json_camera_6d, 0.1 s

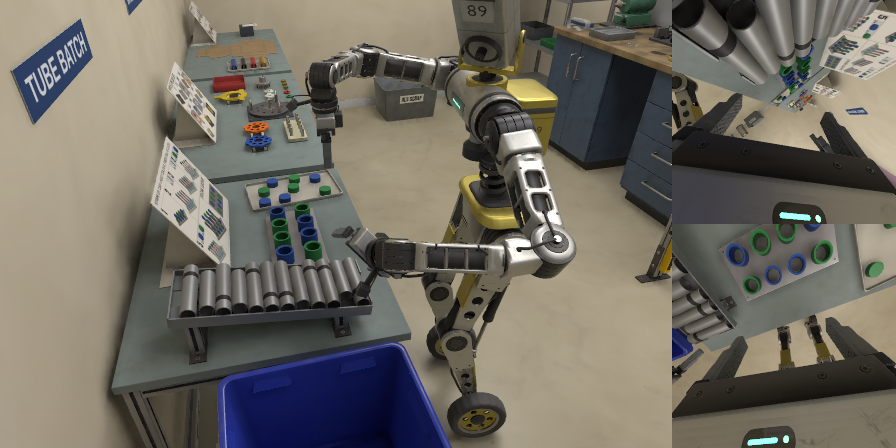R -24 -191 1281, 4 83 56, -5 -55 83, 110. L 44 61 1106, -37 0 93, -69 -67 -27, 110. Base. Camera 1665, -4 -83 -55
{"right": {"position": [-0.024, -0.191, 1.281], "rotation": [-0.998, 0.063, -0.021, -0.052, -0.554, 0.831], "gripper": 0.110}, "left": {"position": [0.044, 0.061, 1.106], "rotation": [-0.621, 0.745, -0.246, -0.693, -0.667, -0.273], "gripper": 0.110}, "base": [0.000, 0.000, 0.000]}

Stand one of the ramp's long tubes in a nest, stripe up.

{"right": {"position": [-0.024, -0.191, 1.281], "rotation": [-0.998, 0.061, -0.021, -0.052, -0.553, 0.832], "gripper": 0.110}, "left": {"position": [0.044, 0.061, 1.107], "rotation": [-0.621, 0.745, -0.245, -0.693, -0.668, -0.272], "gripper": 0.110}, "base": [0.001, 0.000, 0.061]}
